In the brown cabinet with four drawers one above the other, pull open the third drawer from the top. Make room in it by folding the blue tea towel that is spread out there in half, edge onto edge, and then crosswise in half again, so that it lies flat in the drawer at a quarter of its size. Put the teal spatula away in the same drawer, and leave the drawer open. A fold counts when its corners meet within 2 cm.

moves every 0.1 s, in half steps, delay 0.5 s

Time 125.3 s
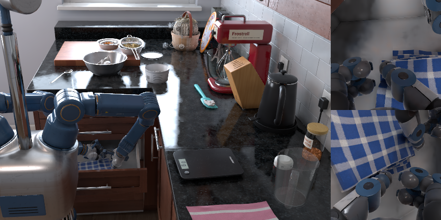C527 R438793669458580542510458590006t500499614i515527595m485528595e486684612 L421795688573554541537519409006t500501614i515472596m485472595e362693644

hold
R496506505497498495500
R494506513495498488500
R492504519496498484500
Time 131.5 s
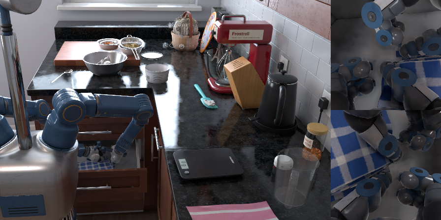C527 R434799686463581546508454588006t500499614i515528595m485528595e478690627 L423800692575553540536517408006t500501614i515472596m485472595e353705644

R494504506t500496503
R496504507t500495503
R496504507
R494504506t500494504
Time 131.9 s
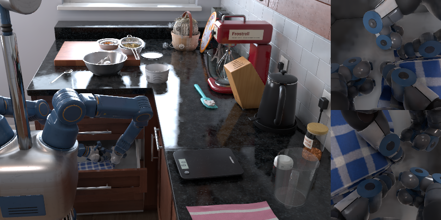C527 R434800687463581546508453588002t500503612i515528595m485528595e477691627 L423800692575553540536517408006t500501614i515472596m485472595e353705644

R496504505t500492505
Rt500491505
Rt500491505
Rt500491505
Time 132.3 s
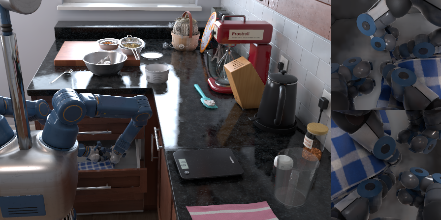C527 R433800688463581546508453588002t500503612i515528595m485528595e476691629 L423800692575553540536517408006t500501614i515472596m485472595e353705644

Rt500490506
R498508499 L499502496
L499498497
L495492496
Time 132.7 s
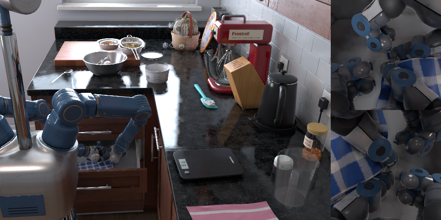C527 R433800690463581546508453588003t500502612i515528595m485528595e476691629 L423800692575553540536517408006t500501614i515472596m485472595e353705644

L489488496502498501500t500502501
Rt500489506 L482488497504496501500t500499500
Rt500490505 L476490495504492499500t500498499
L473490494506490500500
Rt500489506 L473490494506492502500t500498499
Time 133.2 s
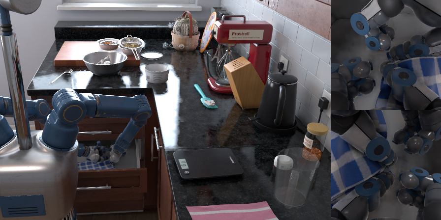C527 R433800690463581546508453588004t500501613i515528595m485528595e476691629 L423799692575553540536517408007t500502615i515472596m485472595e353704644

Rt500488507 L476494495504494501500
Rt500487507 L488498498502496501500
Rt500488506 L498500499
hold
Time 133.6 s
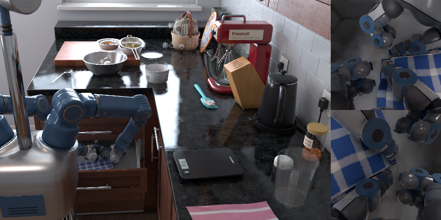C527 R433800690463580546508453588004t500501613i515528595m485528595e476691629 L419797691573552543539519410008t500503615i515472596m485472595e351699647

L500500500
L501500496
L503500482
Rt500485507 L505500470
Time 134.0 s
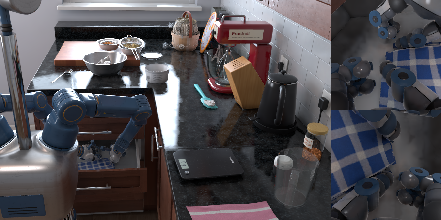C527 R433800690463580546508453588005t500500613i515528595m485528595e476691629 L414795690571551549544522413006t500501614i515472596m485472595e350696649

Rt500488506 L504500468
Rt500486507 L504502472
R499508497t500488506 L504508480
Rt500489506 L502512488
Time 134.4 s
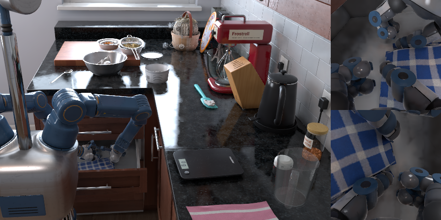C527 R433800690463580546508453588005t500500613i515528595m485528595e476691629 L414795689571551549544522413006t500501614i515472596m485472595e350696649

R497506497t500491505 L502514494
R496506492t500492505 L499514496
R492506485t500496503 L492508491
R488506479t500497502 L487502488
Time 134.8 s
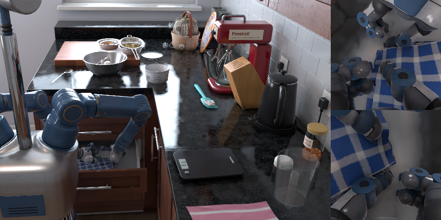C527 R433800690463580546508453588006t500499613i515528595m485528595e476691630 L415795683571551549544522413006t500501614i515472596m485472595e351695649

R488506477t500497502 L488500486
R488504477t500498502 L488500486
R488504477t500498502 L488500484
R490504478t500500501 L488500484
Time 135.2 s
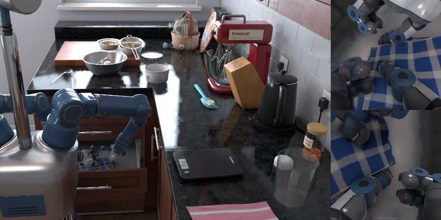C527 R433800690463580546508453588007t500498613i515528595m485528595e476691630 L415798681571551549544522413006t500501614i515472596m485472595e351698648

R488502477t500501500 L488500486
R488502477t500501499 L488500486
R488500479 L488500484
R489500480t500499500 L488500484
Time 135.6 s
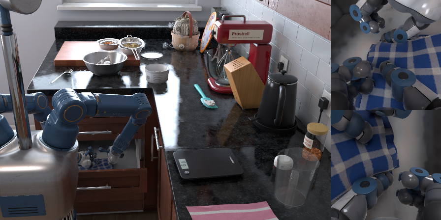C527 R430800686463581546508453588005t500500612i515528595m485528595e475689631 L413798678571551549544522413006t500501614i515472596m485472595e350697648

R489500480 L488500486
R492500485t500499500 L489496488
R494500492t500501500 L495486496
R499500497t500501499 L502480507
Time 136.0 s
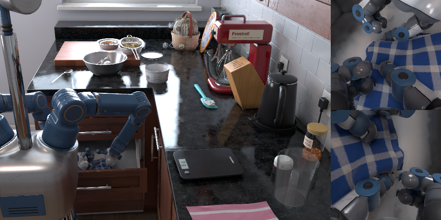C527 R428800681463581546508454588002t500503612i515528595m485528595e475688632 L410799675571552549544522413006t500501614i515472596m485472595e349696649

Rt500502499 L506482514
L508488521
Rt500498502 L511492526e506494500
Rt500496504 L510496528e507498498
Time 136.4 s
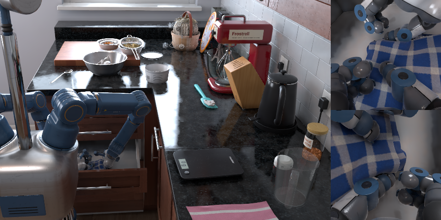C527 R425800677463581546508454588003t500503611i515528595m485528595e474687633 L407798671571552549544522413006t500501614i515472596m485472595e348696650

Rt500495504 L508498528e507500498
L507498523e503502499
L505498512
Rt500495503
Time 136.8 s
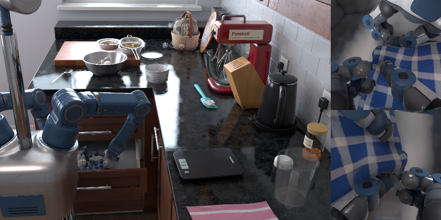C527 R425800677463581546508454588001t500504610i515528595m485528595e474687633 L408795674571552549544522413006t500501614i515472596m485472595e348693651

Rt500495503
Rt500494504
R501502498t500493504 L502500501
R504504499499502502500 L503500503500502500500
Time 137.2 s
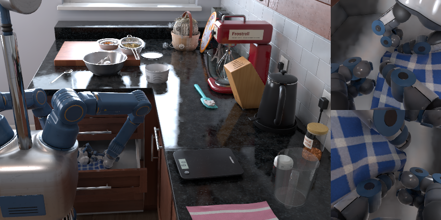C527 R425800677463581546508454588003t500503612i515528595m485528595e474687633 L410794680571551549544522413006t500501614i515472596m485472595e349692650

R507506498499502504500 L507500504498504499500
R511506499499500504500 L508500507496504499500
R510506501500500506500 L512500510496506499500
R512506502500500506500 L512500510496506501500
R515506500500500506500t500493504 L512500510496506501500
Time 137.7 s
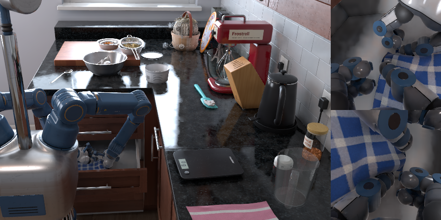C527 R425800677463580546508453588004t500502613i515528595m485528595e474687633 L411794681571551548544522413006t500501614i515472596m485472595e349692650

R513506500498502506500 L512498510496508499500
R511506499499502504500t500493505 L508500507496506499500
R508504500t500492505 L505500506
Rt500491505 L501500503
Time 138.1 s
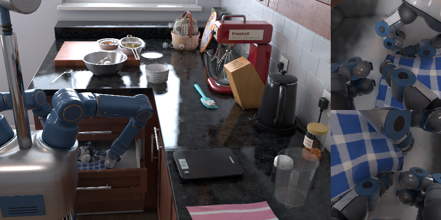C527 R427800678460579547511454588003t500502612i515528595m485528595e477690627 L413794682573552544540520411006t500501614i515472596m485472595e348693650

Rt500492504
hold
Rt500491505 L504502501
Rt500492505 L515506505
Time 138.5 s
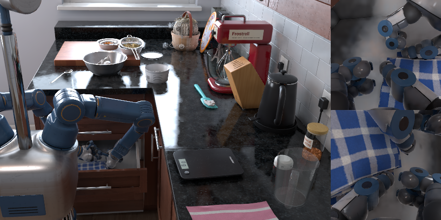C527 R429800678457577547513454588004t500501612i515528595m485528595e480694620 L415794684575553540536517408006t500501614i515472596m485472595e348693650

Rt500490505 L525508506
Rt500493504 L525510506
L520512504
Rt500495503 L512516502
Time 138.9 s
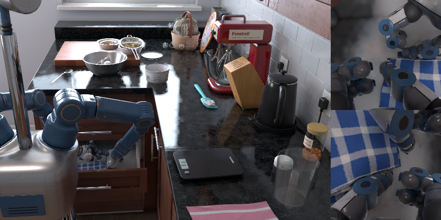C527 R429800678457577547513454588005t500500613i515528595m485528595e480694619 L415794684575553540536517408006t500501614i515472596m485472595e348694650

L506514500
R503508499t500496503 L503516499
Rt500495504 L503514499
R501506504t500498502 L501508498
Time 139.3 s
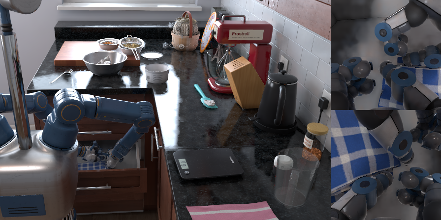C527 R429800678457577547513454588006t500500613i515528595m485528595e480694619 L420796686575553540536517408006t500501614i515472596m485472595e350697648

R500506508t500498502
R497506510t500499501
R497506510t500499501 Lt500501501
R496504511t500500501
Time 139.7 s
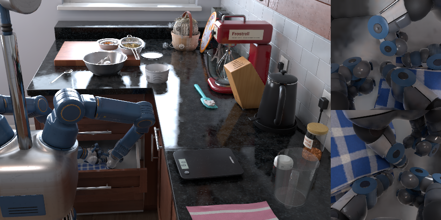C527 R429800678457577547513454588004t500501612i515528595m485528595e480694619 L421800685575553540536517408006t500501614i515472596m485472595e351701646

R496504511t500499500 Lt500502501
R496502511
R497502510t500498501
Rt500496502
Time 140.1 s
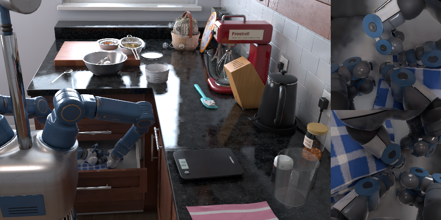C527 R429800679457577547513454588002t500503611i515528595m485528595e480695620 L421800685575553540536517408005t500500614i515472596m485472595e351702646

Rt500497502
hold
Rt500498502 Lt500502502
Rt500499501 L498502499
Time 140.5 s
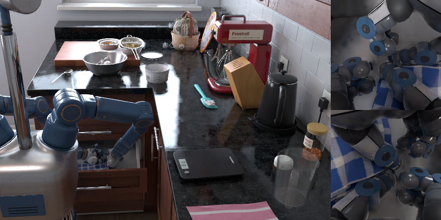C527 R429801682457577547513454588002t500504611i515528595m485528595e479695621 L421800685575553540536517408005t500500614i515472596m485472595e351702646

L498496499
Rt500500501 L494492498
Rt500501500 L490488499
L484486499
Rt500499500 L479486500t500499499
L475488499
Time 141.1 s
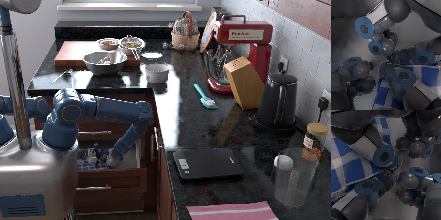C527 R429801682457577547513454588002t500503611i515528595m485528595e479695621 L421800686575553540536517408006t500501614i515472596m485472595e351702646

Rt500498501 L475486501
L480488498
Rt500499501 L490494499t500499500
hold
